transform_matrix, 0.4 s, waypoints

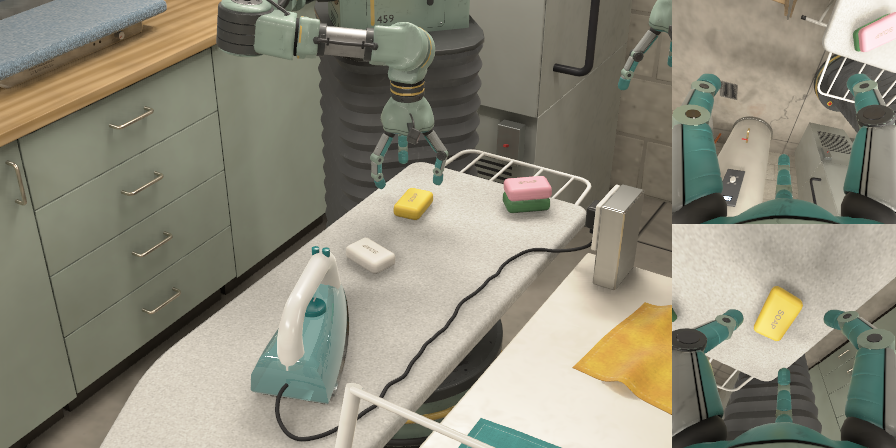R 466 -81 957, 0 0 -100, -59 -81 0, 100, tips 0 -58 147, 50 29 147, -50 29 146. L 542 364 1123, 0 0 -100, 0 -100 0, 142, tips 0 82 147, 71 -41 147, -71 -41 147. Camera 1985 -434 1799, -85 12 -52, 17 99 -4
right matrix: 0.806 -0.592 0.001 0.466 -0.592 -0.806 -0.004 -0.081 0.003 0.003 -1.000 0.957; gripper: 0.100; thumb: 0.000 -0.058 0.147; index: 0.050 0.029 0.147; middle: -0.050 0.029 0.146
left matrix: 1.000 0.001 -0.001 0.542 0.001 -1.000 -0.001 0.364 -0.001 0.001 -1.000 1.123; gripper: 0.142; thumb: 0.000 0.082 0.147; index: 0.071 -0.041 0.147; middle: -0.071 -0.041 0.147

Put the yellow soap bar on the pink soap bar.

right matrix: 0.806 -0.592 0.001 0.466 -0.592 -0.806 -0.004 -0.080 0.003 0.003 -1.000 0.911; thumb: 0.000 -0.059 0.147; middle: -0.050 0.029 0.147
